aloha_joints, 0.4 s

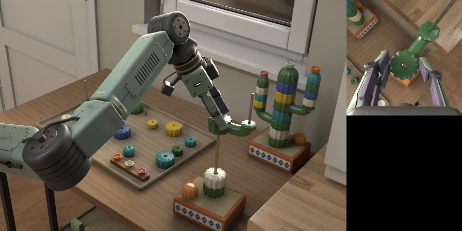R joints 97 105 -64 99 -95 94 -129, 632 -413 282, 34 -38 -86, -73 -68 1, 54. Torso joints 583. Base. Camera -208 -955 860, 67 54 -50, 64 -77 3
[1.685, 1.834, -1.126, 1.731, -1.660, 1.640, -2.254, 0.45, 0.583, 0.000, 0.000, 0.000]

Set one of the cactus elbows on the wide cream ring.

[1.727, 1.707, -1.242, 1.875, -1.785, 1.550, -2.183, 0.36, 0.583, 0.000, 0.000, 0.000]
